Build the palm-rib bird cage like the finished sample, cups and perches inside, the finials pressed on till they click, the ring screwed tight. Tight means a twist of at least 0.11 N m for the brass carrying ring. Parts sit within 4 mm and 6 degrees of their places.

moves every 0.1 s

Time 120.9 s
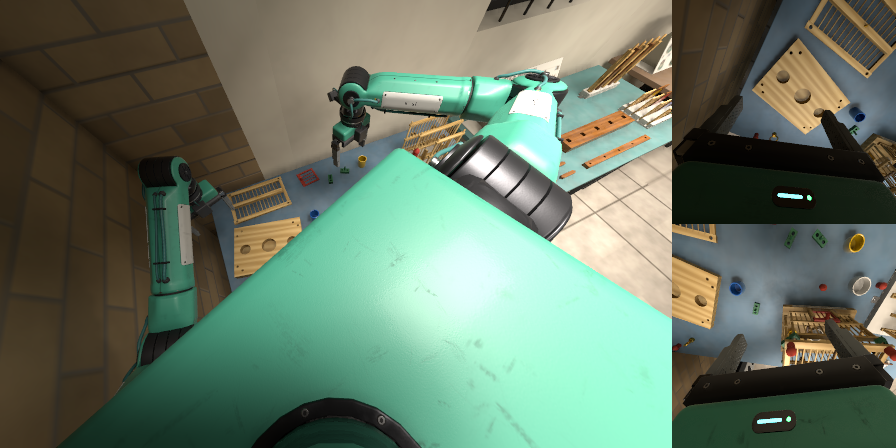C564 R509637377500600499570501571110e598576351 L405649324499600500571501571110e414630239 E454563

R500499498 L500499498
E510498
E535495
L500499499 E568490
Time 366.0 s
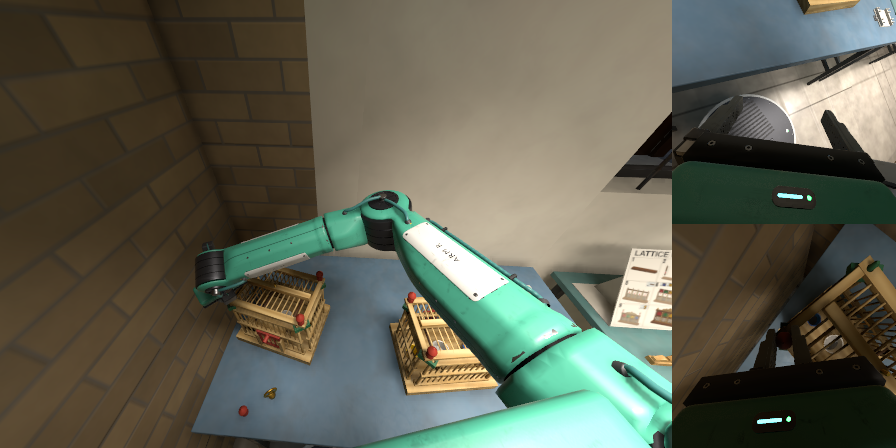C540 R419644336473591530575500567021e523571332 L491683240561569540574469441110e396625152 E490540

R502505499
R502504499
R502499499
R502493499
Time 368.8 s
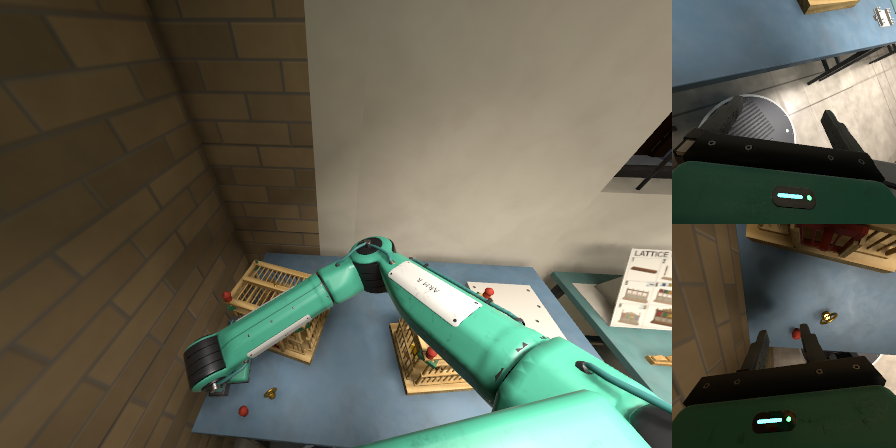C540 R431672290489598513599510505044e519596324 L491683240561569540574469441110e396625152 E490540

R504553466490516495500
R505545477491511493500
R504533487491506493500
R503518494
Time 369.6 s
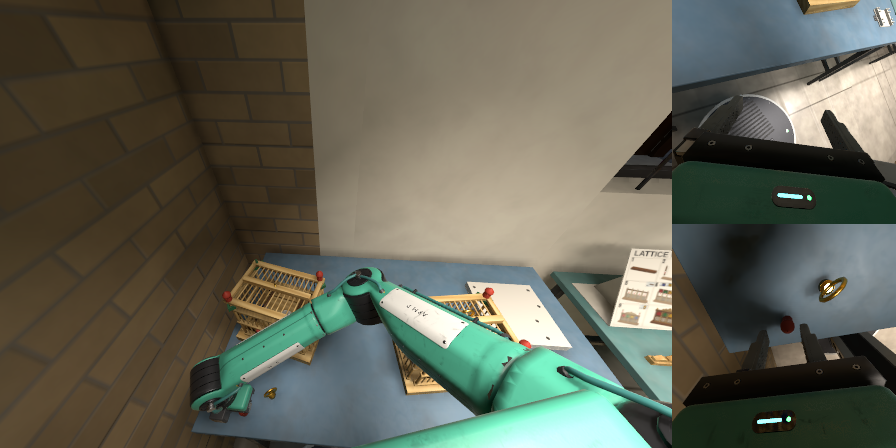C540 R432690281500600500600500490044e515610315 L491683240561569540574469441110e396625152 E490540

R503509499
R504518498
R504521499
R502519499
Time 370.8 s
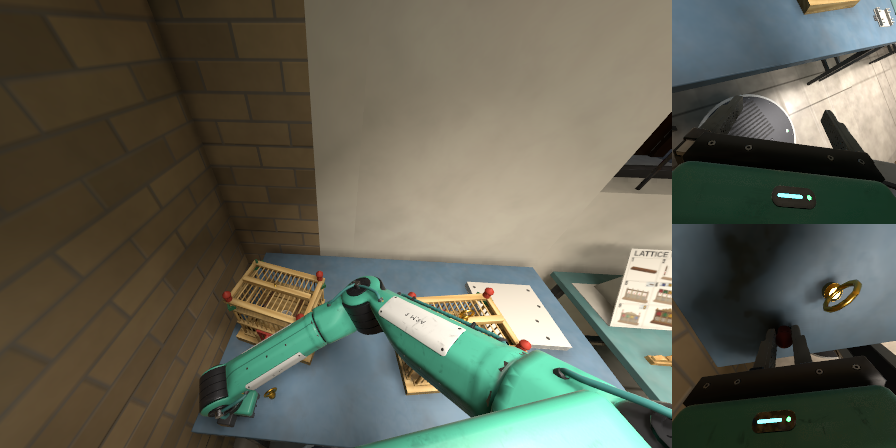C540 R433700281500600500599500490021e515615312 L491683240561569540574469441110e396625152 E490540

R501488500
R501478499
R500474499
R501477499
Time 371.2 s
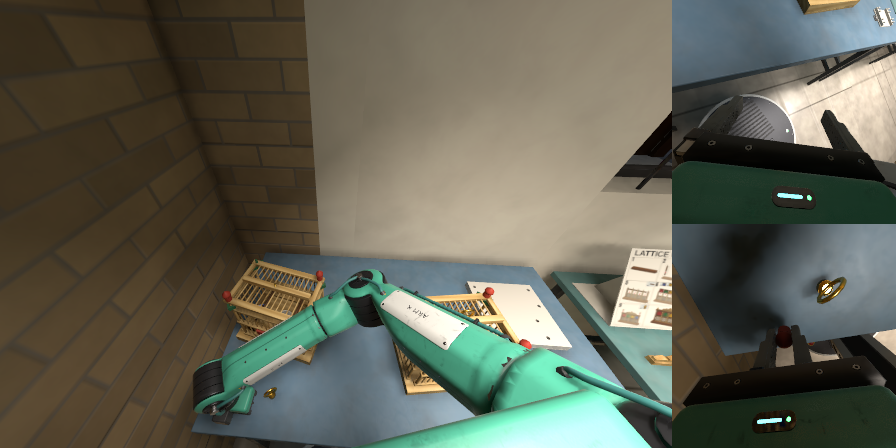C540 R433691281500600500600500490021e516612314 L491683240561569540574469441110e396625152 E490540

R501485500
hold
hold
hold
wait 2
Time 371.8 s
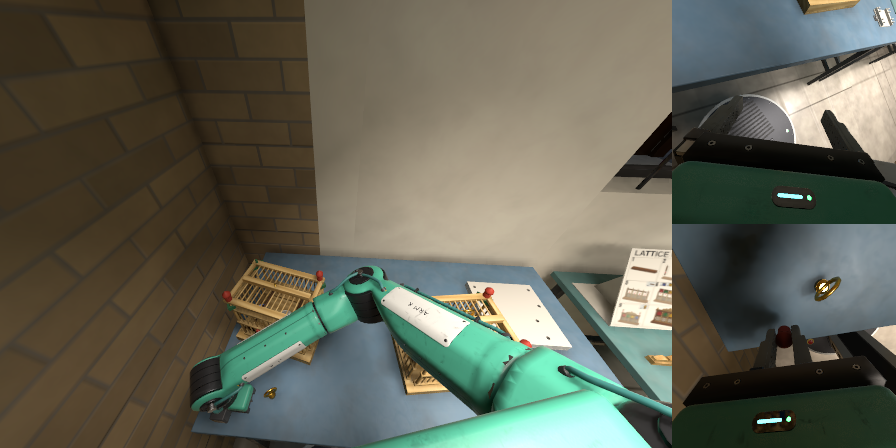C540 R433689281500600500600500490021e516610315 L491683240561569540574469441110e396625152 E490540

R501487507500501500500
R500472516
R500459527500502500500
R501452535500503500500
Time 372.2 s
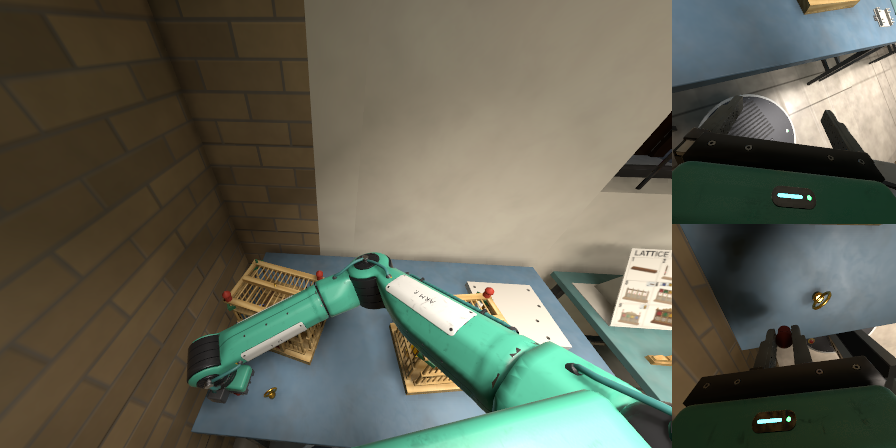C540 R433675290500600500599500488021e518604320 L491683240561569540574469441110e396625152 E490540

R501449540500503500500
R501449541500503500500
R501450541500503500500e510473514
R501450542500503500500e509475512
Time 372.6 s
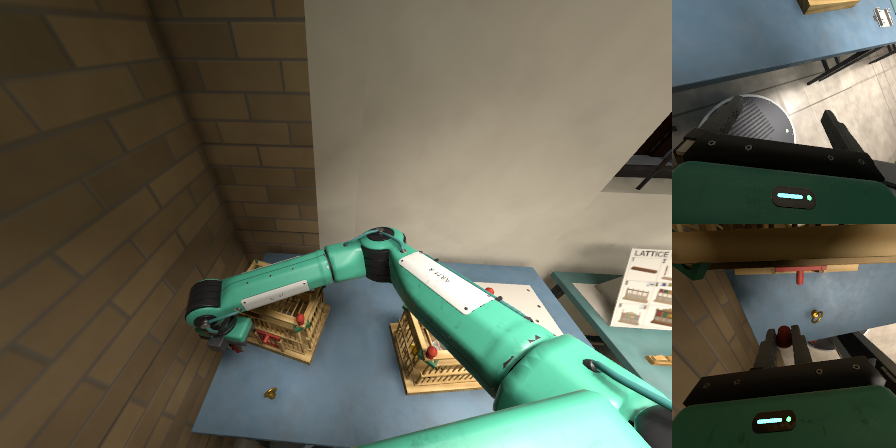C540 R433654308500600500599500483021e523591328 L491683240561569540574469441110e396625152 E490540

R502451544500504500500
R503455546501504500500
R503463552501504500500
R502473558500504500500
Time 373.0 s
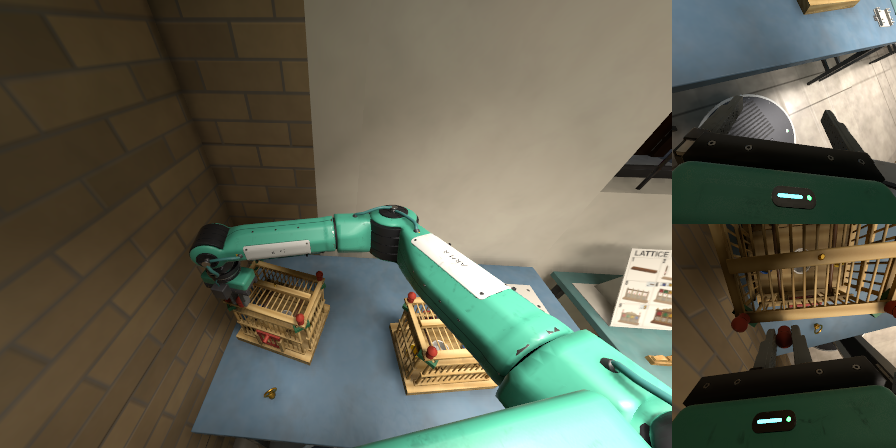C540 R434636330500600500597500477021e527580332 L491683240561569540574469441110e396625152 E490540

R499486562500504500500
R496497562501503500500
R494504562502503500500
R495508559502503500500
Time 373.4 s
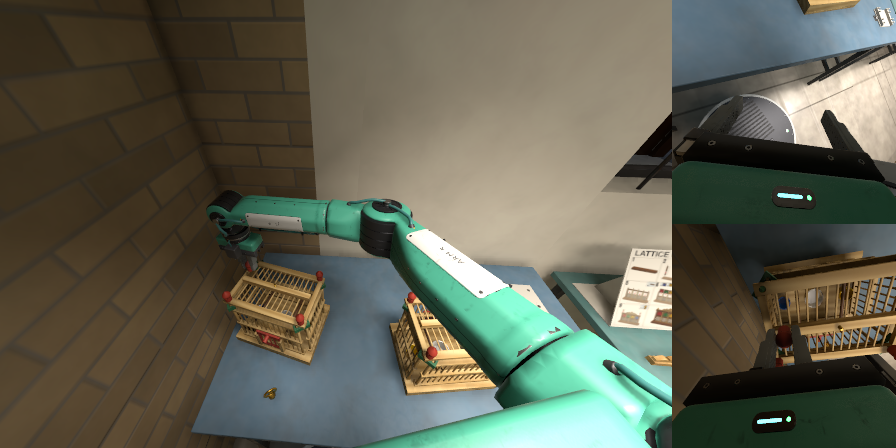C540 R432635357500600499596499472021e523575331 L491683240561569540574469441110e396625152 E490540

R496511547501503500500
R497510531501503500500
R499506515
R501502504
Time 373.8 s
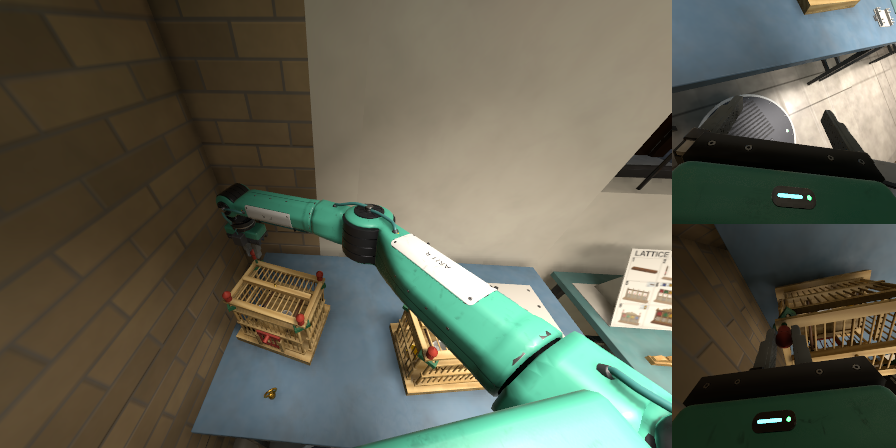C540 R431638369501600500595499469021e514576327 L491683240561569540574469441110e397625152 E490540

hold
hold
R500500497
R499502497
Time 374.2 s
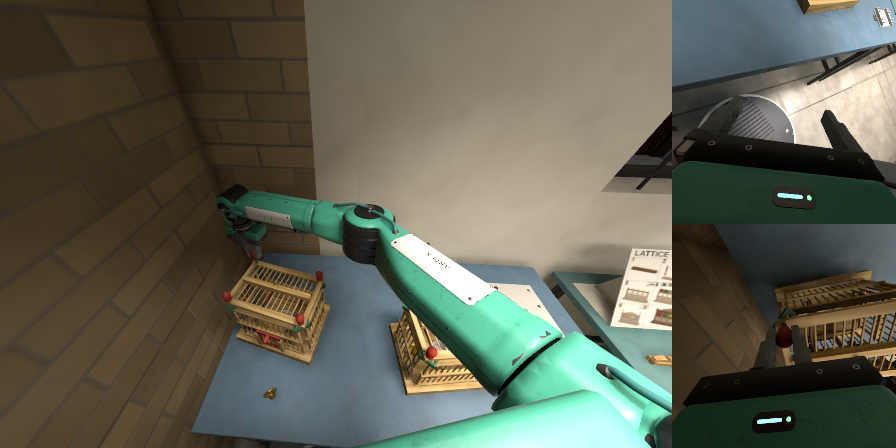C540 R431639369500600500595500469021e514576327 L491683240561569540574469441110e396625152 E490540

R500504497
R501506498
R502506499
R502506499
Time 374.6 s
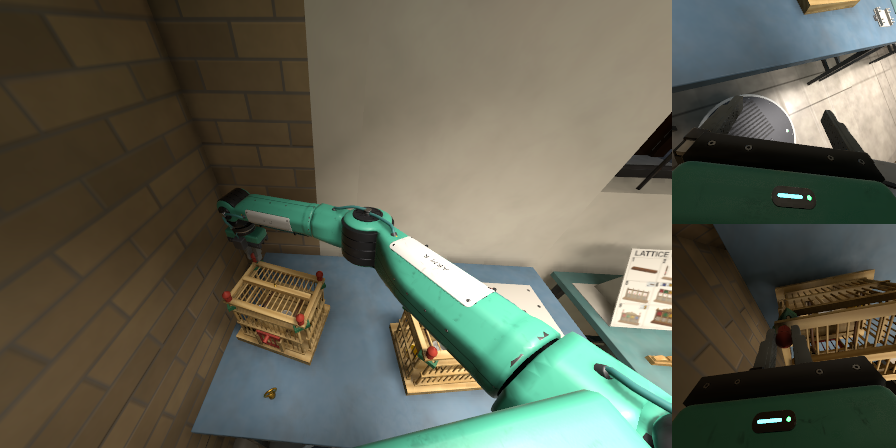C540 R431642369500600500595500469021e513577327 L491683240561569540574469441110e396625152 E490540

R501504499
hold
hold
hold
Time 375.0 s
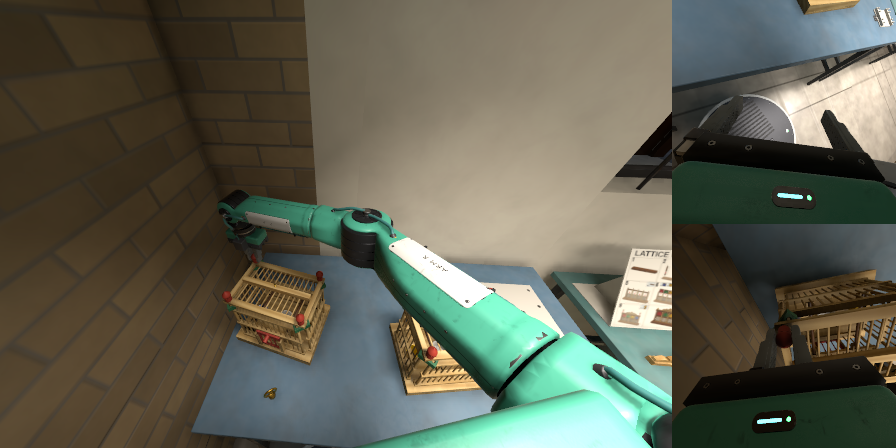C540 R430643369500600500595500469021e513578326 L491683240561569540574469441110e396625152 E490540

R502502499
R502505499
R501507499
R501507499
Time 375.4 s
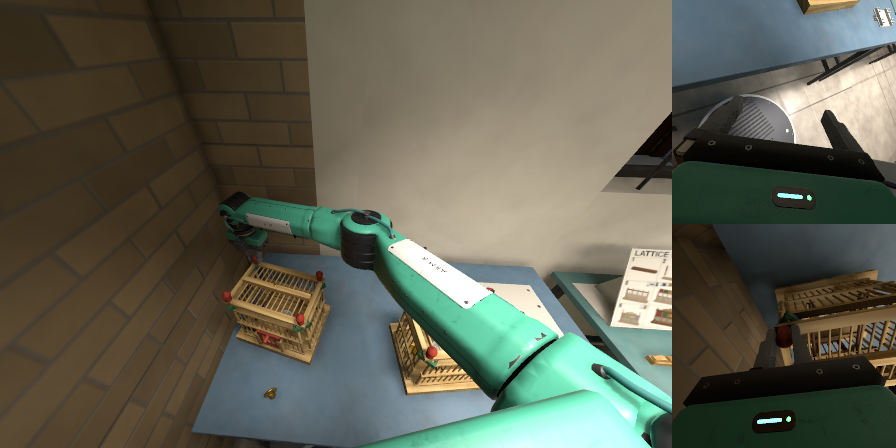C540 R430644369500600500595500469021e513579326 L491683240561569540574469441110e396625152 E490540

R501507498
R501506498500500500500
R501501499
R501495499
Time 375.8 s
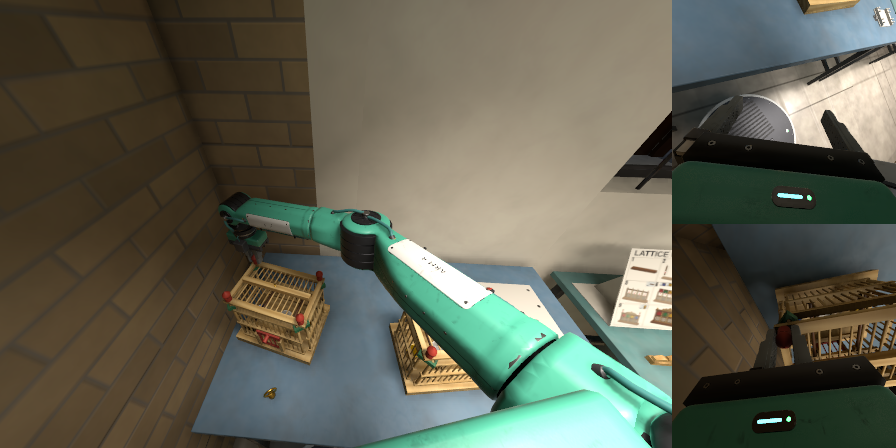C540 R430644369500600500595500469021e513579326 L491683240561569540574469441110e396625152 E490540

R501494499
hold
R502497498
hold
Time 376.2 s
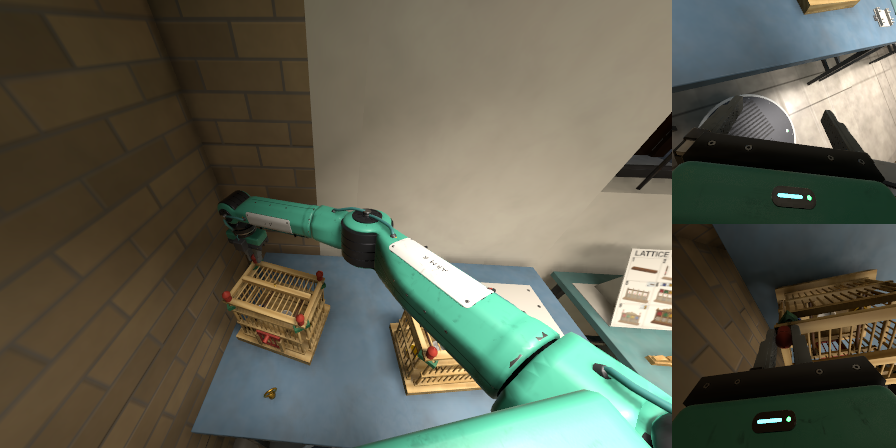C540 R430643369500600500595500469021e513578327 L491683240561569540574469441110e396625152 E490540

hold
hold
hold
R501502499
R501505499500500500519
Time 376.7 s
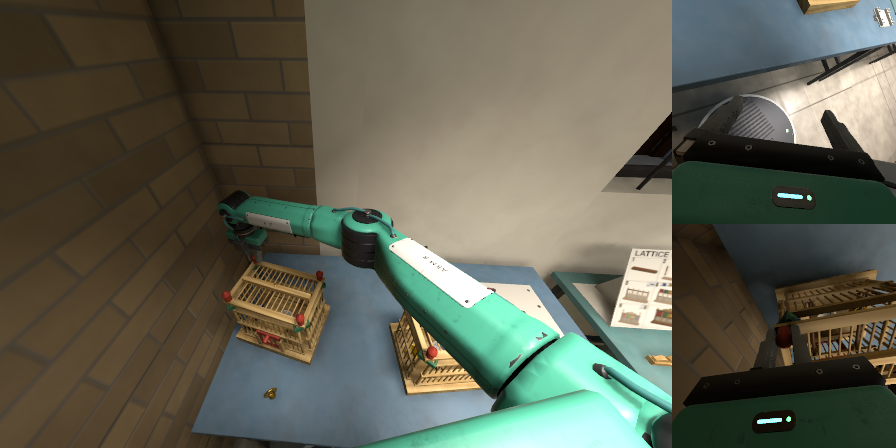C540 R430644369500600500595500469021e513578326 L491683240561569540574469441110e396625152 E490540

hold
hold
hold
R502497499
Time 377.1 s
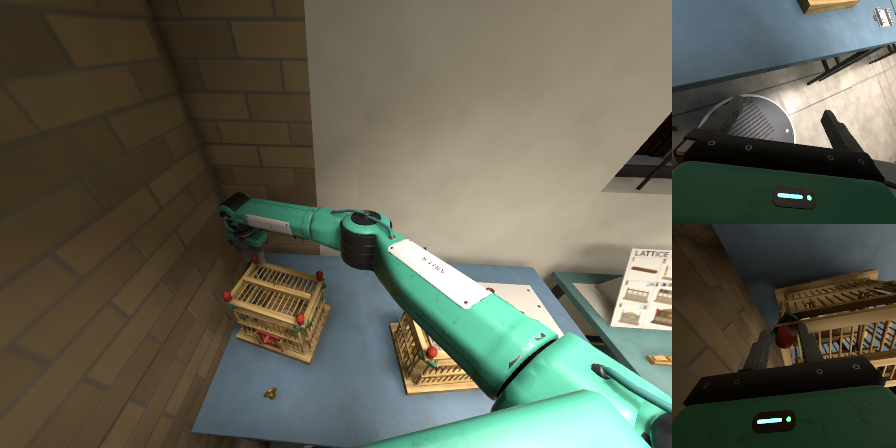C540 R430645369500600500595500469040e513579326 L491683240561569540574469441110e396625152 E490540

R502485499
R502472498500501501500
R503468492500507501500
R505472483500512500500
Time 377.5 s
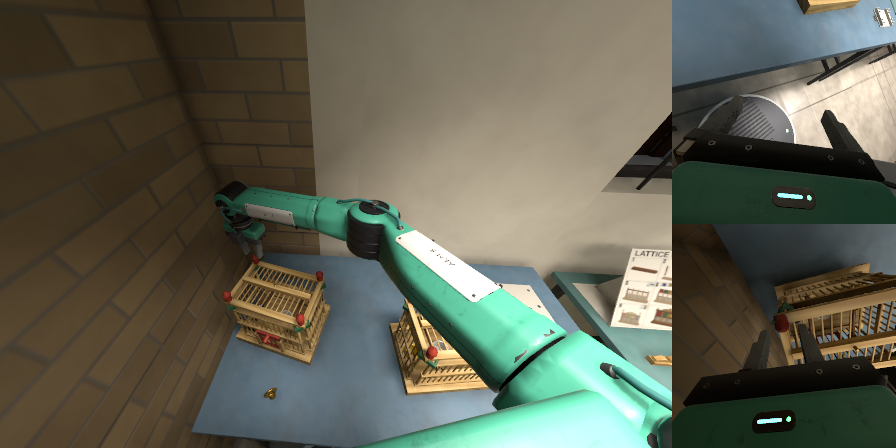C540 R431634367500600501593500463040e516574328 L491683240561569540574469441110e396625152 E490540

R508482465500512500500e521499510
R512491449499511500500e529508510
R514501439499509501500e527510509
R513507436499506501492e521512505
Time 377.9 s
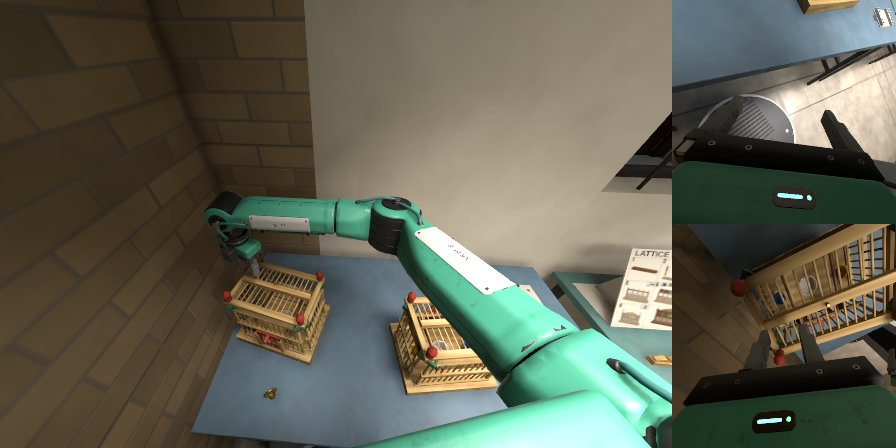C540 R436632345499600501586501449040e527575333 L491683240561569540574469441110e396625152 E490540

R511515436499505500500
R509520438499506500500
R508530442499509500500
R509537447499512500500
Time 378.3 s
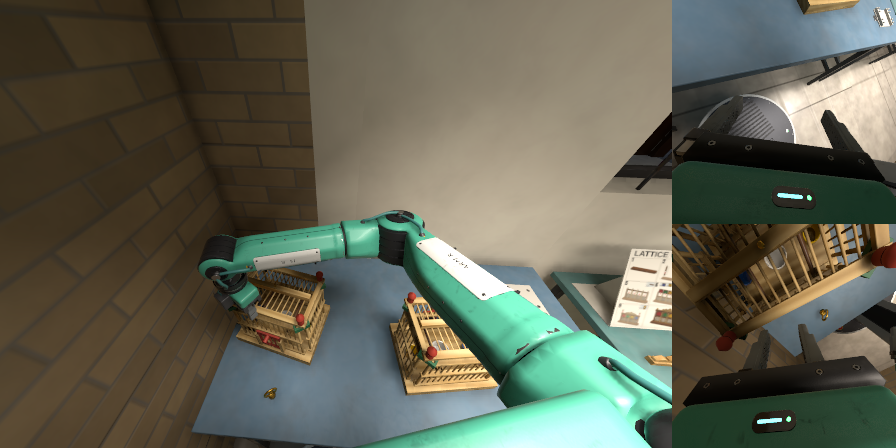C540 R439643319500600501579501439040e531583333 L491683240561569540574469441110e396625152 E490540

R512544452499514500500
R514546456499516500500
R516548459499517500500
R518550462500517500500
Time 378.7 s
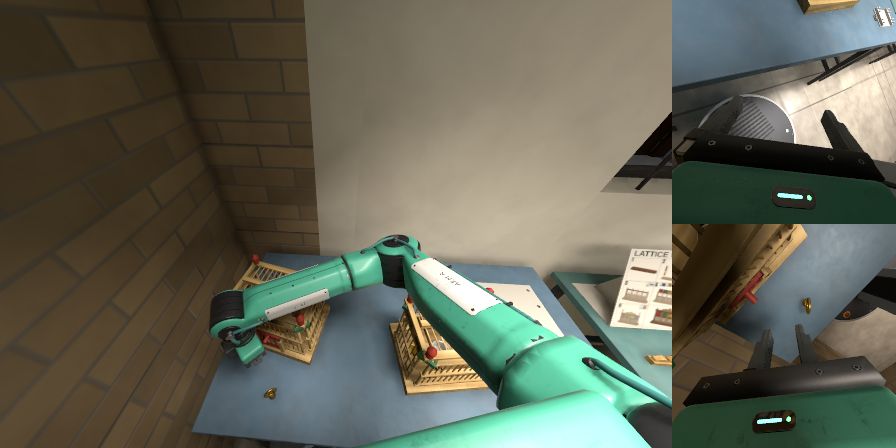C540 R445664300500600500562500422032e533598328 L491683240561569540574469441110e396625152 E490540

R517552466500516500500
R515551471500513500500
R511543481500508501500e507530485
R506532490500504501500
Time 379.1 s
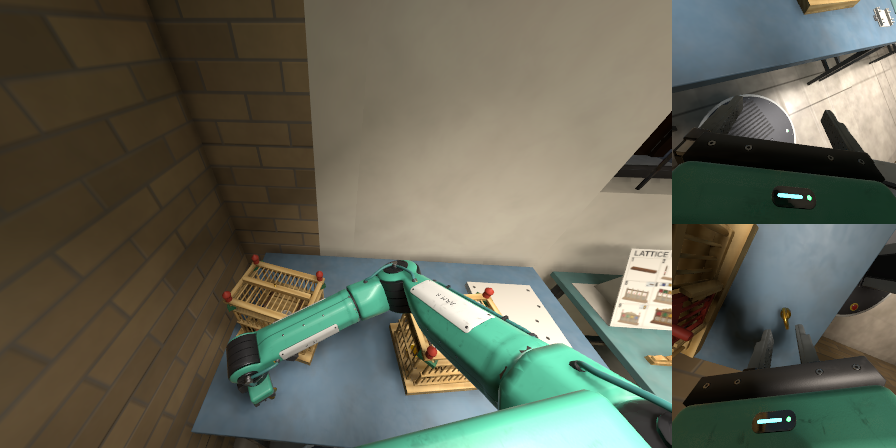C540 R450684290500600500548500412032e536612322 L491683240561569540574469441110e396625152 E490540

R503517495
R501505499
R501500499500500500500
hold
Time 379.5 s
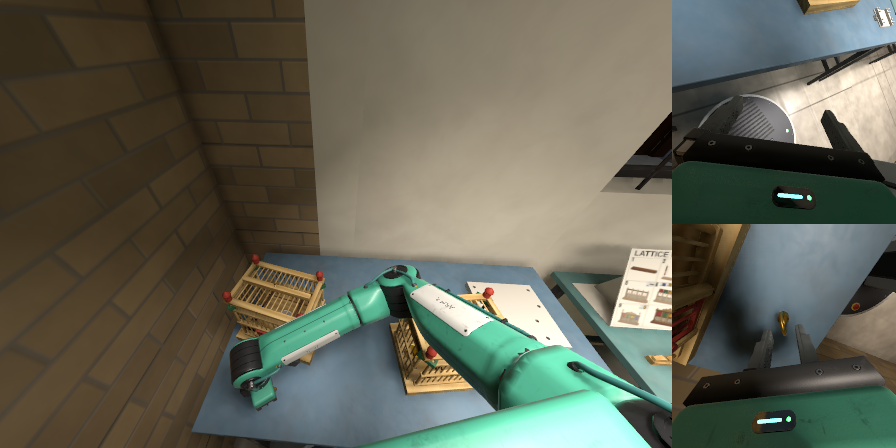C540 R450687290500600500547500412032e536615320 L491683240561569540574469441110e396625152 E490540

R501500499
R502510501500498500500
R503521502500497500500
R502524502500498500500
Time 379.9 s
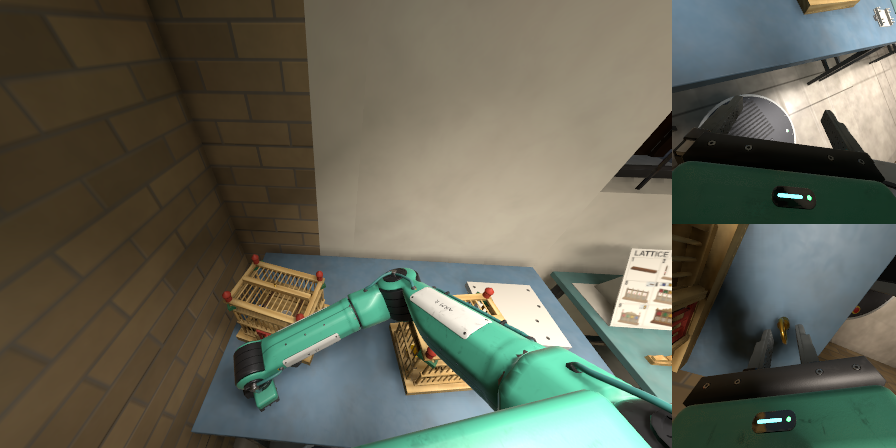C540 R451694290500600500549500413032e536616319 L491683240561569540574469441110e396625152 E490540

R501521501
R501513499
hold
hold
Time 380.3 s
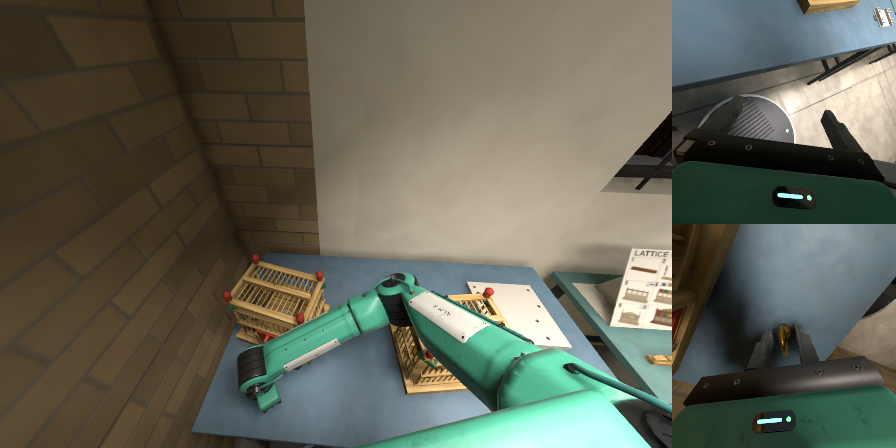C540 R451698290500600500550500413032e536619317 L491683240561569540574469441110e396625152 E490540

R501499500500500500468
hold
hold
hold
R501499500
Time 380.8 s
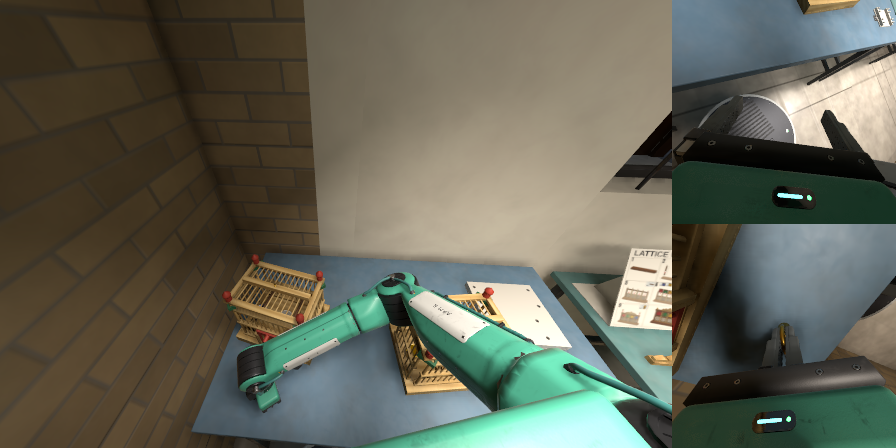C540 R450698291500600500550500413006e536618317 L491683240561569540574469441110e396625152 E490540

R501489500
R501478499
R501473499
R501476499
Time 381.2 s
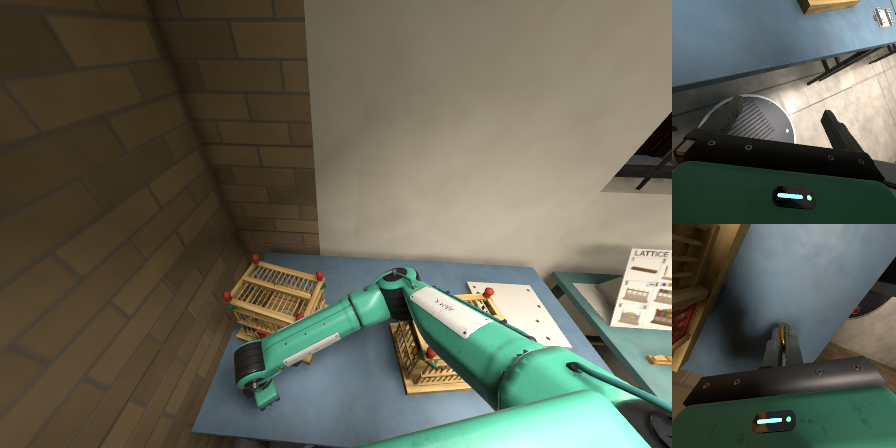C540 R451691290500600500550500413006e536615320 L491683240561569540574469441110e396625152 E490540

R500485499
hold
hold
hold
hold
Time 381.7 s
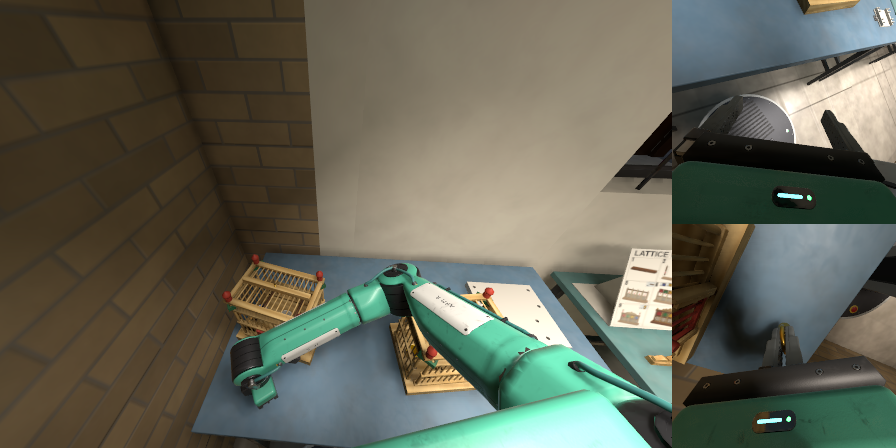C540 R451687290500600500550500413006e536614321 L491683240561569540574469441110e396625152 E490540

R501488500500492501500
R500475501500483500500
R499464503500475500500
R498457505500470500500
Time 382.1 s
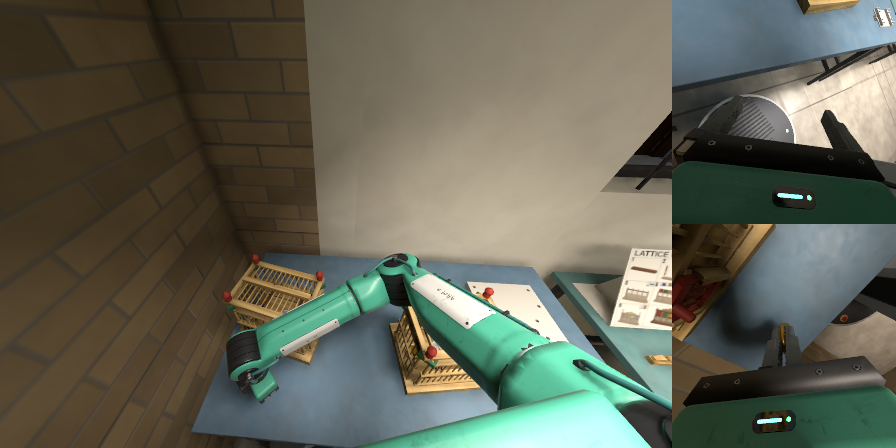C540 R450678291500600500569500427006e535607325 L491683240561569540574469441110e396625152 E490540

R496454508500468500500
R495454511500467499500
R495456515501467499500
R495457519501466500500e500467511
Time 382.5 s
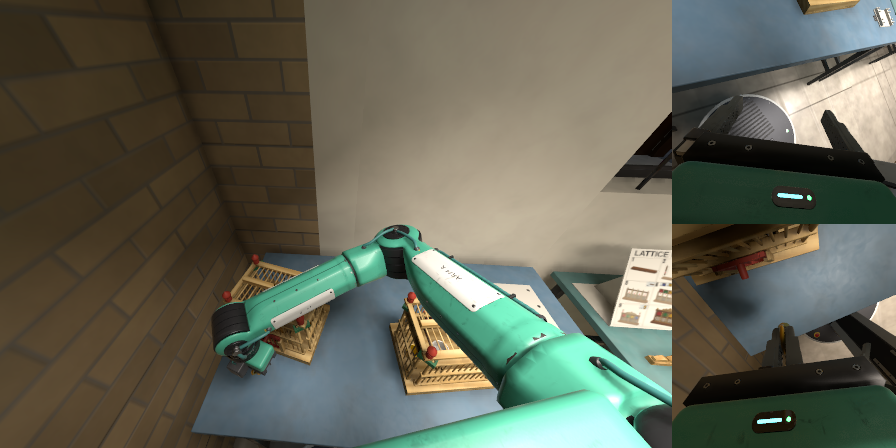C540 R448658296500600501595500469006e533590331 L491683240561569540574469441110e396625152 E490540

R497459523500467500500e503471509
R499460528500467500500
R502464533500466500500
R505468539500466500500
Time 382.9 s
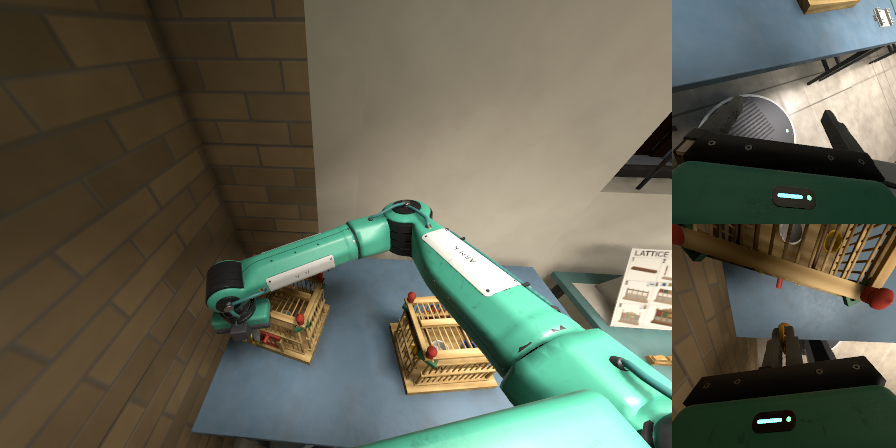C540 R447641308500600500598500520006e536577335 L491683240561569540574469441110e396625152 E490540

R508474544501467499500
R509479548501467499500
R508486548501466500500
R508492547501466500500
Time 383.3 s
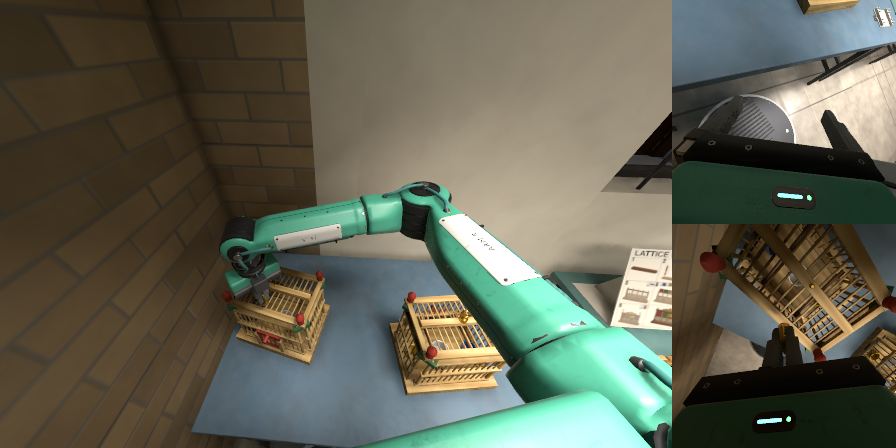C540 R450632329500600500576500565006e543568337 L491683240561569540574469441110e396625152 E490540

R506498539501467500500
R504502530501469500500
R503505518501474500500
R502506507501482500500
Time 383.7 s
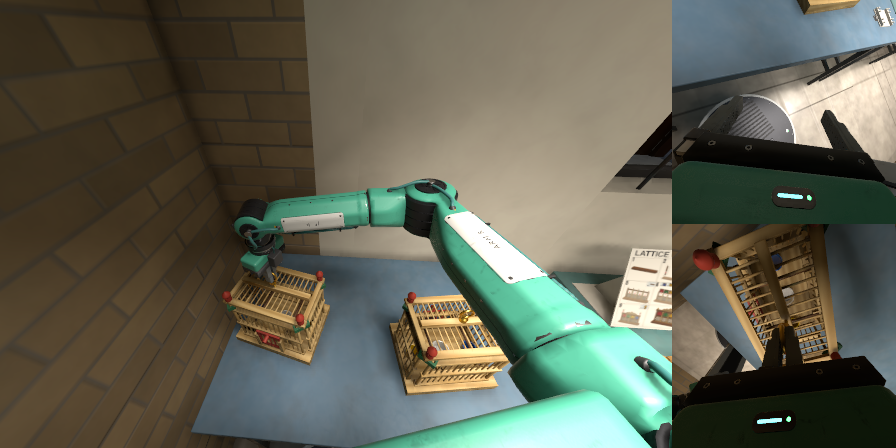C540 R452633342500600500539500592006e545568337 L491683240561569540574469441110e396625152 E490540

R501504501500490500500
R501500499500497500500
hold
hold
